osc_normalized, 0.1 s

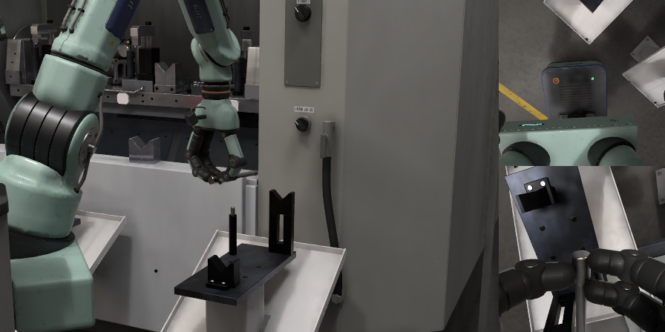R 311 -580 197, 0 0 -100, 90 43 0, 9, tips 0 -18 159, 15 14 160, -15 13 160. L 444 -74 508, 0 0 -100, 0 -100 0, 152, tips 0 92 177, 15 -91 178, -15 -91 178. Camera -1143 -122 556, 92 -34 -21, -34 -94 1

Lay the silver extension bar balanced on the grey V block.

[-0.001, -0.002, 0.054, 0.000, 0.000, 0.000, 1.00, 0.000, 0.000, 0.000, 0.000, 0.000, 0.000, 0.000, 0.000, 0.000, 0.000, -0.001, 0.051, 0.000, 0.000, 0.000, -1.00, 0.000, 0.000, 0.000, 0.000, 0.000, 0.000, 0.000, 0.000, 0.000]
